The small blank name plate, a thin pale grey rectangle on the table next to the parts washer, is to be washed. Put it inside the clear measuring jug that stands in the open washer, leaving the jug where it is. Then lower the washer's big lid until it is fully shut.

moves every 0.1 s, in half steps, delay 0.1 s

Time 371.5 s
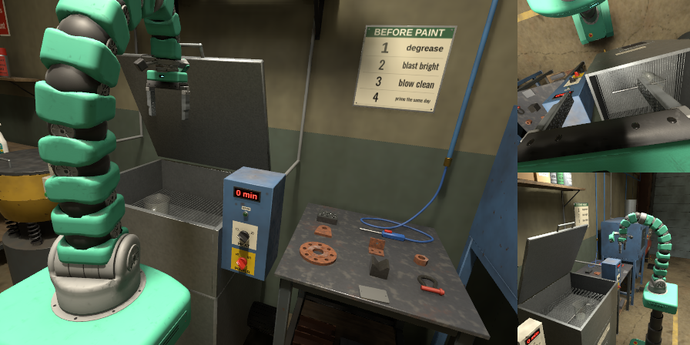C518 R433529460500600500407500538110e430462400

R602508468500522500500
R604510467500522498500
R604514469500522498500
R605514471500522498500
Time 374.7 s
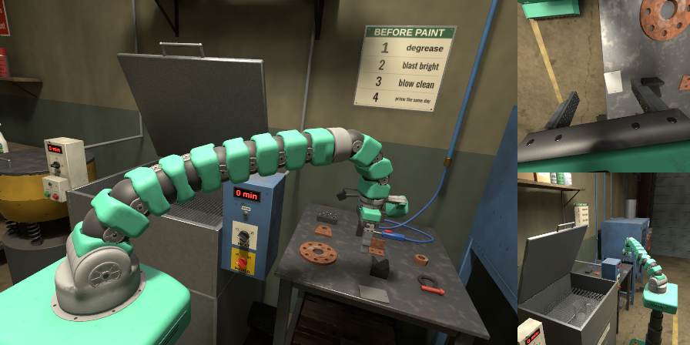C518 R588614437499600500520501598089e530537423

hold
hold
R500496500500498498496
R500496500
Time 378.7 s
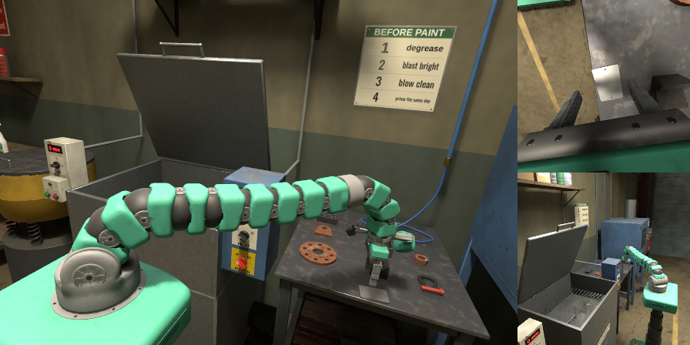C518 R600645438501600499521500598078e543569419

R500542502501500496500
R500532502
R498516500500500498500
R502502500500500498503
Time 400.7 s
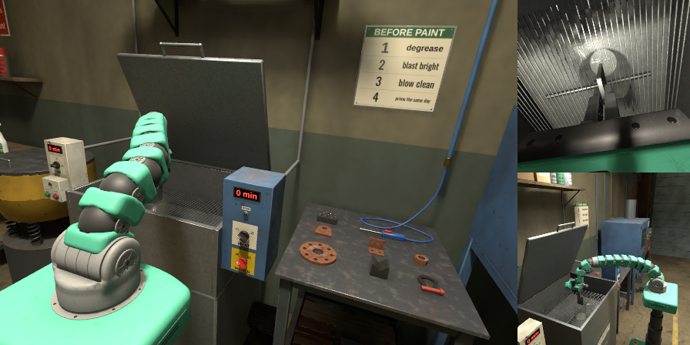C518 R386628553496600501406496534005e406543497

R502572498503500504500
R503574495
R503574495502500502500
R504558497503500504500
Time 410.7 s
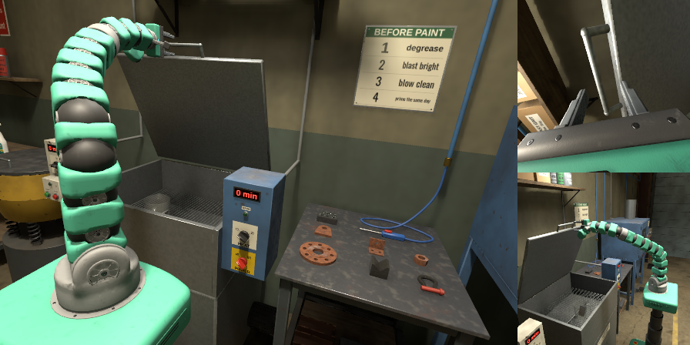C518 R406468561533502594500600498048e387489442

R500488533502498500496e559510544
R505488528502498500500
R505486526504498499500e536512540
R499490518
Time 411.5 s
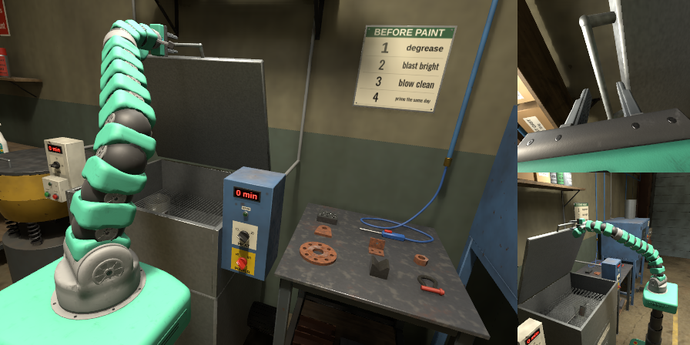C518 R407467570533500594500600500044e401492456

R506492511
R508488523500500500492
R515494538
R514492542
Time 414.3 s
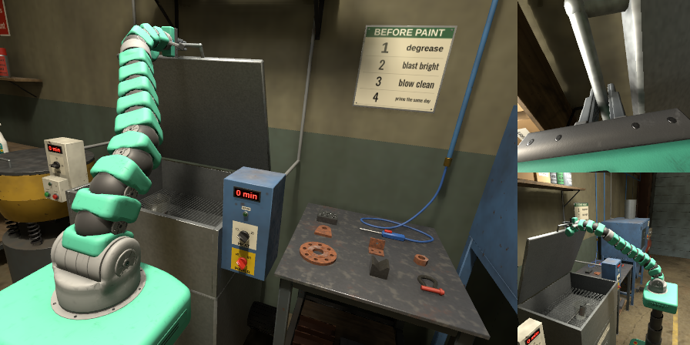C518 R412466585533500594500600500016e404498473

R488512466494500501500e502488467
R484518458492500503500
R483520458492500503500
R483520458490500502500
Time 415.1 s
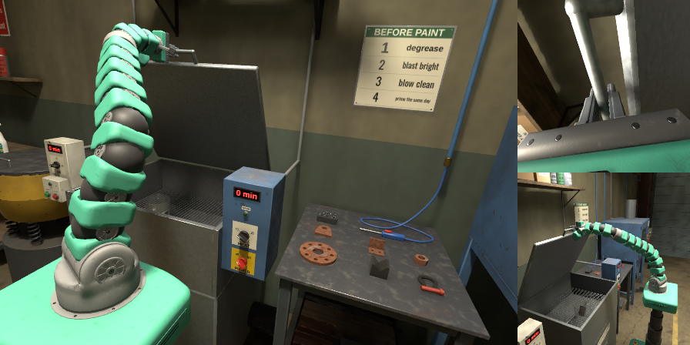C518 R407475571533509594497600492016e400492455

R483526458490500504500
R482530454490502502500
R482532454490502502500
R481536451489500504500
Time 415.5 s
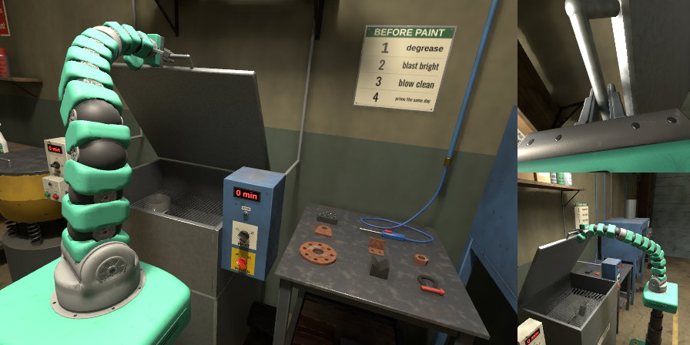C518 R404481562533515593495599486016e388489444

R481536452489500504500
R481538452489502504500
R481538452489500504500
R484536454490500504500
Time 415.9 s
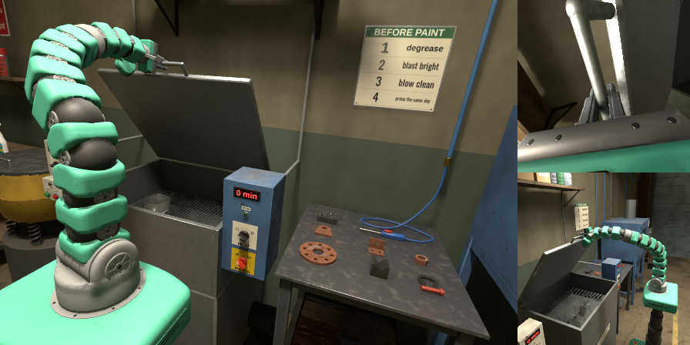C518 R401490552532522592492597479015e378488434

R485534460490500502500
R486530466490500502500
R489524473492500501500
R493516481492500501500
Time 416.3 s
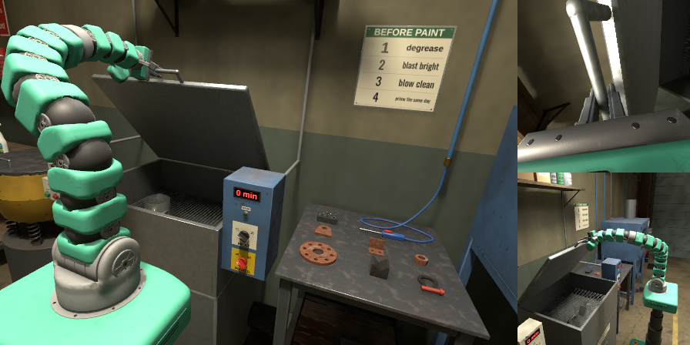C518 R398498544532527591491596474016e372488425

R496506490
hold
hold
R497504492498500500500
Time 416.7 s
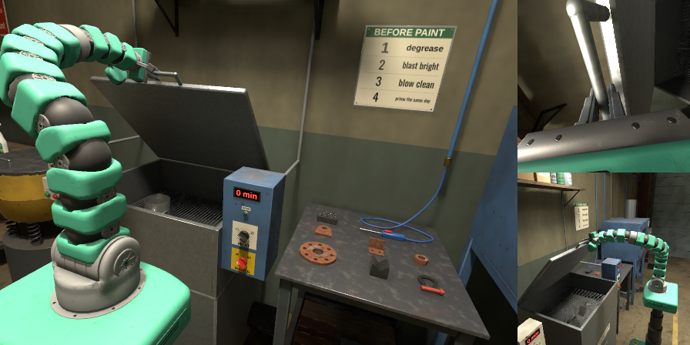C518 R397499542532530590490596472016e371488423

R493514483496500501500
R489524473492500501500
R488532468490500502500
R485542462489502504500
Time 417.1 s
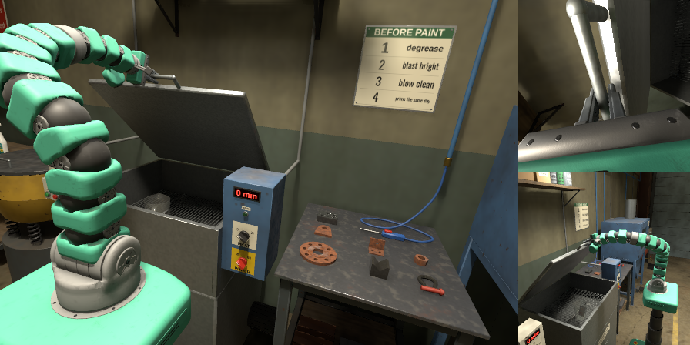C518 R396503539531532590489595470016e370488420

R485548460487502504500
R483550460487500504500
R483552462489500504500
R483552462489500504500
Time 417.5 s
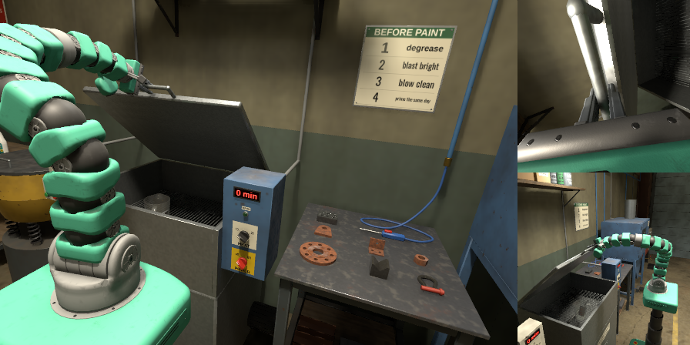C518 R393514530531539587487592463016e366490414

R483554462487500504500
R484554464489500504500
R484552466489500504500
R486554468488500502500
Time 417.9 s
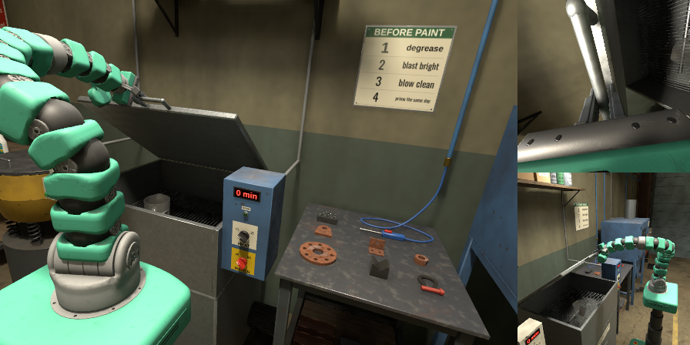C518 R390526522529546584484589457016e364492408

R486554468489500504500
R487554470488500502500
R487556470488502502500
R487558470488502502500e490520490
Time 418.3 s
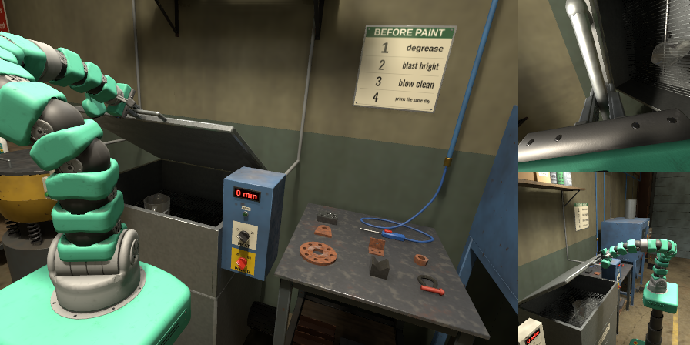C518 R387538515528552580482585451015e362495403

R487558472487500504500
R488556476487500504500
R490548479489500504500
R493538483490500502500
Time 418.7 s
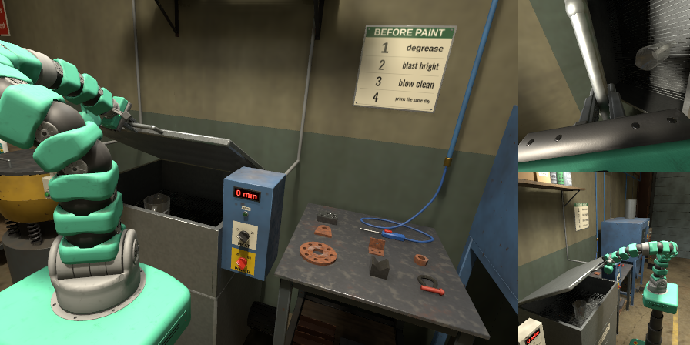C518 R385550509527559576480581445016e361498400

R494526489492500501500
R497514494
R498504498
hold
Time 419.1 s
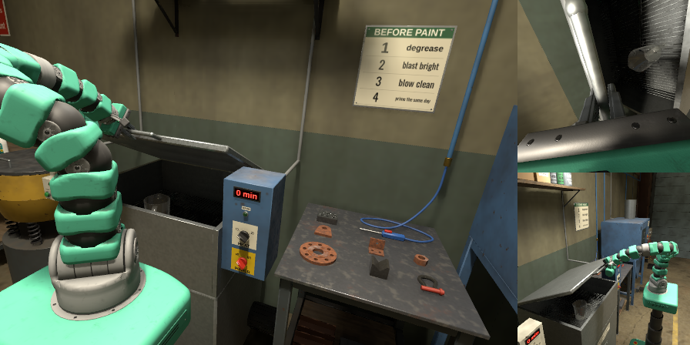C518 R384555507526561575479579442016e361499400

hold
R497508496498500500500
R497518492496500501500
R494530487494500501500e492512499
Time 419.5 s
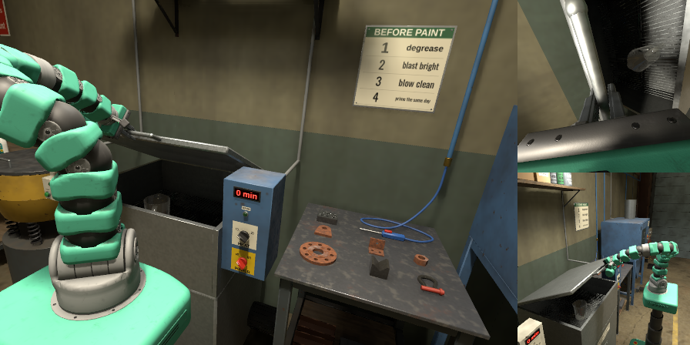C518 R384556506526562574479579442016e361499400

R493540483492500501500
R491548481490500502500
R491552481489500504500
R491552481489500504500
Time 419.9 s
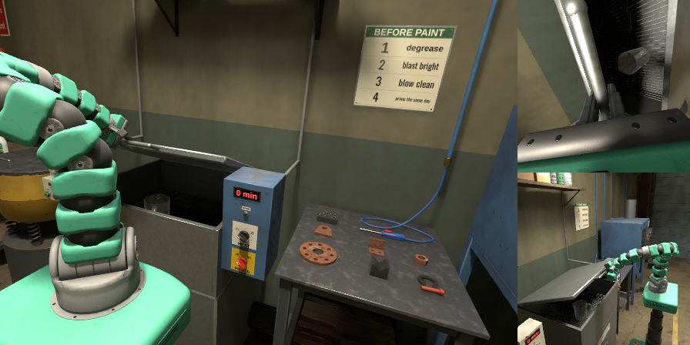C518 R383566503525565571478576438016e359502399

R491554481488500502500
R491554481488500502500
R491554481489500504500
R491554483490500504500
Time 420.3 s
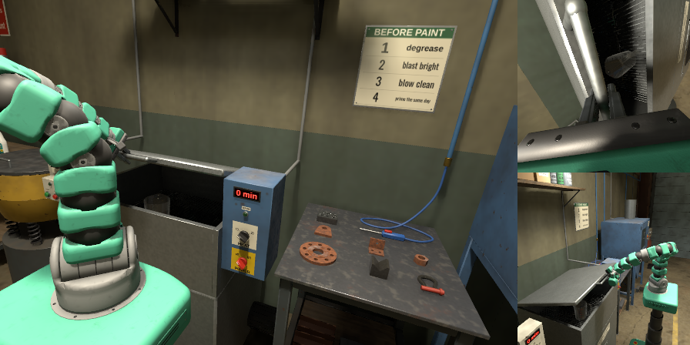C518 R381578499524571566476570433016e359504401

R493554483490500502500
R493554485490500504500
R493556485489500504500
R493556485488500502500
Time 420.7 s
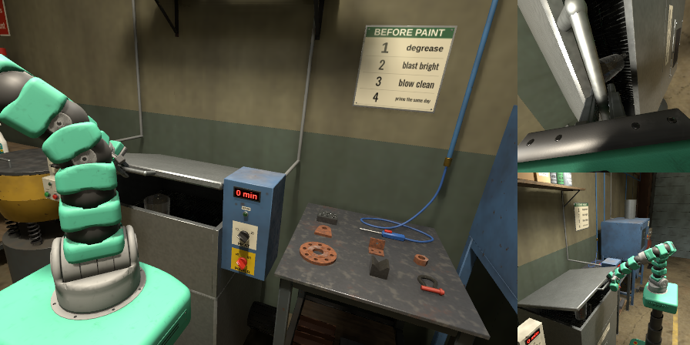C518 R380591496521576562474565429015e358506405

R494552487488500502500
R494554487489500504500
R494554487489500504500
R496556489489500504500
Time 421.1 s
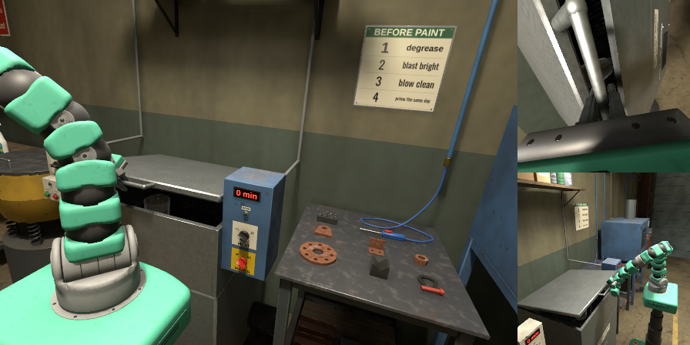C518 R379604493520580557473560425016e357509412

R496554490489500504500
R497556492489500504500
R499556492488500502500
R499550494490500502500
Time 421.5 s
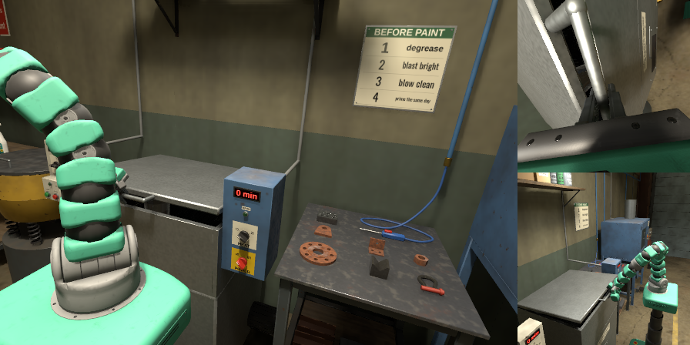C518 R379617491518584551471554421016e358513421

R499542496492500501500
R499534496492500503500
R499526496
R499510496496500501500
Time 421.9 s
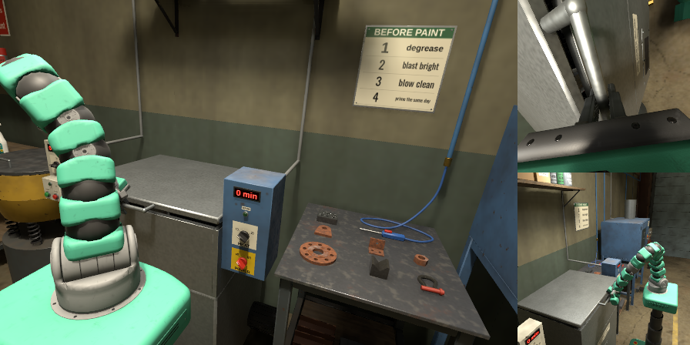C518 R378626491516587546470549418016e358517429

hold
hold
R500504498498500500500
R499510496496500501500
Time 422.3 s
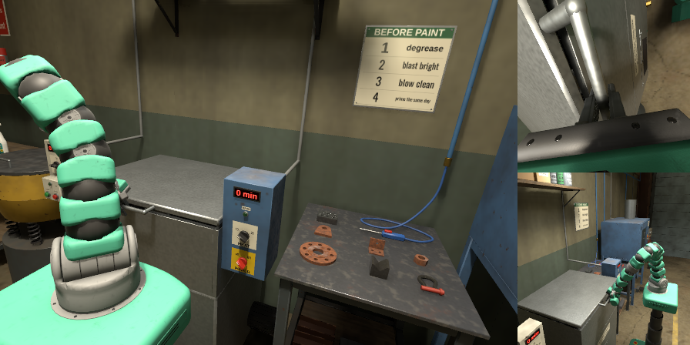C518 R378627491516588545470548417016e358518431

R499512496
R500512498496500501500
R500512498
R500508498
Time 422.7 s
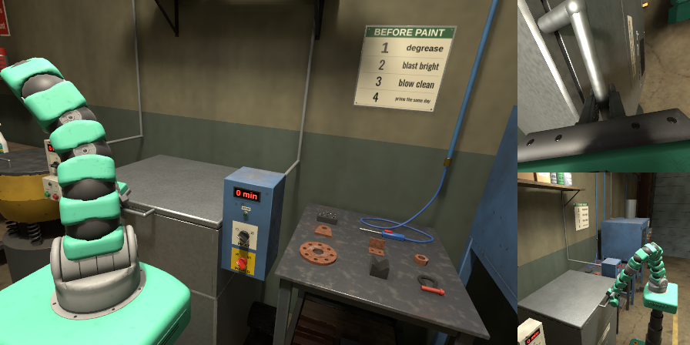C518 R378631491516589543470546416016e359519434

R502510498
R502512498
R502514498
hold
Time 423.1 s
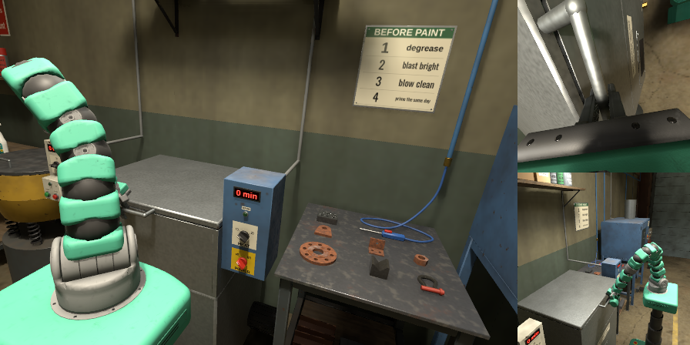C518 R378631491516589543470546416016e359519434

hold
R499508496
R499504494500500500515
R499502494
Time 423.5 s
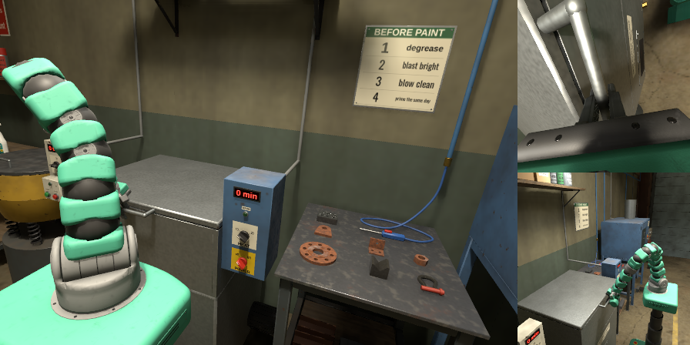C518 R378631491516589543470545416016e359519434

hold
hold
R500494500
R497484496
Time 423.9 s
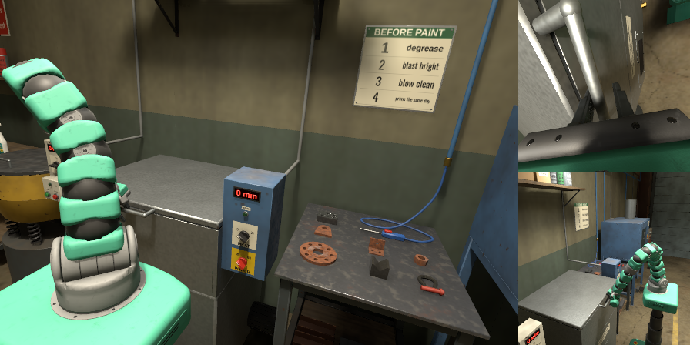C518 R378632490516589543470545416031e359520434

R496474490
R493460483
R490448477500500500519
R491440469e495464436
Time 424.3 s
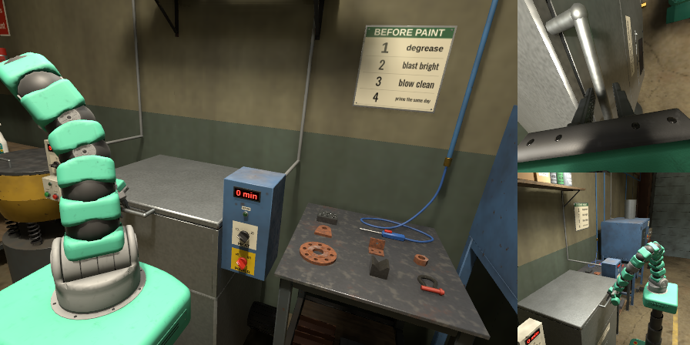C518 R377625487515589543470546416031e359516429

R490432467498500500540
R491422469
R494418475496502499531
R495416481492502499500
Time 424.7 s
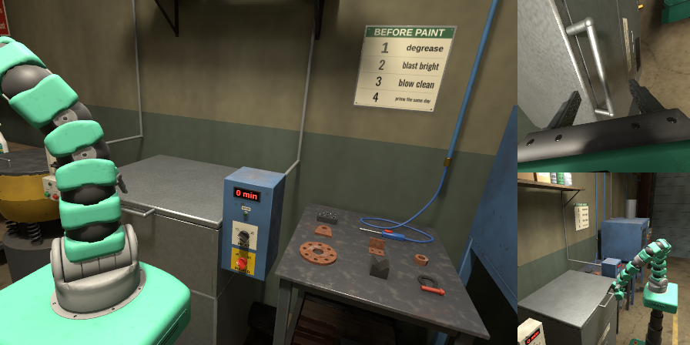C518 R375610481514589543470545416097e360507415

R494422487490500502500
R497440494492500501500e512472478
R499464496494502501500
R500482498
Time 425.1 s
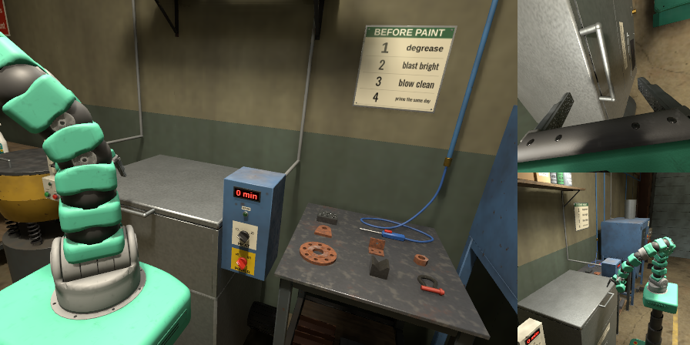C518 R374596478513592538470540414110e363498406

R502492500498500500500
hold
hold
hold
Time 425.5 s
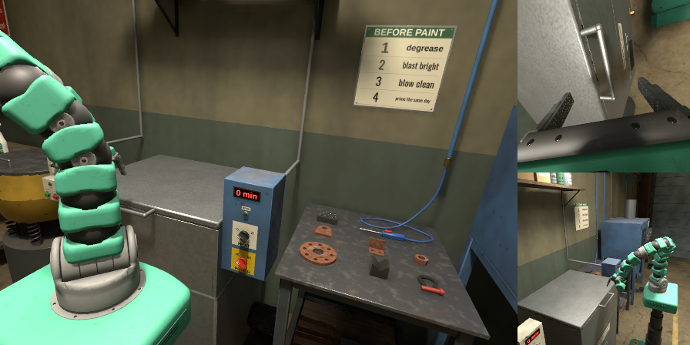C518 R374594478513592537469539413110e364497406

hold
hold
hold
hold
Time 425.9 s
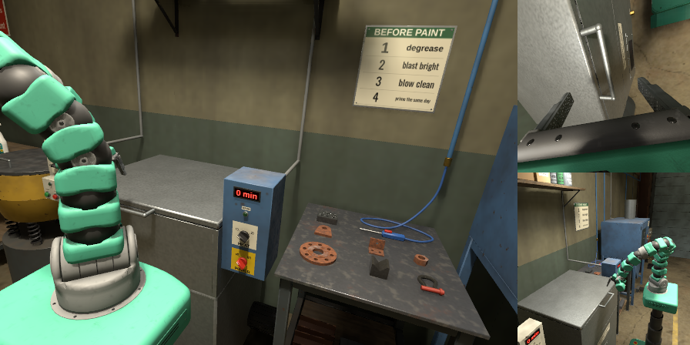C518 R374594478513592537469539413110e364497406

hold
hold
hold
hold
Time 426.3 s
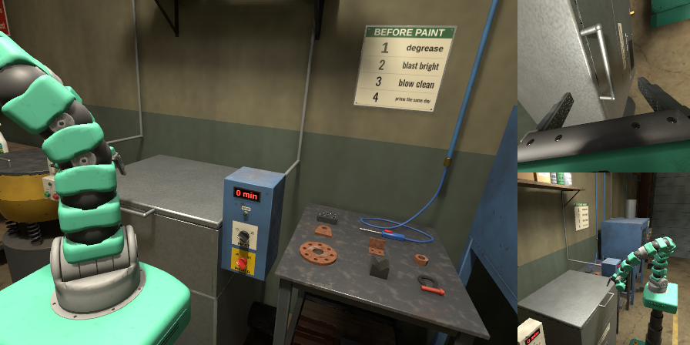C518 R374594478513592537469539413110e364497405

hold
hold
hold
hold
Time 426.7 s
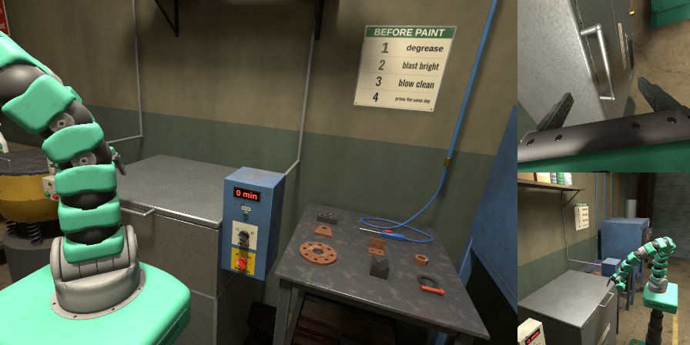C518 R374594478513592537469539413110e364497406

done
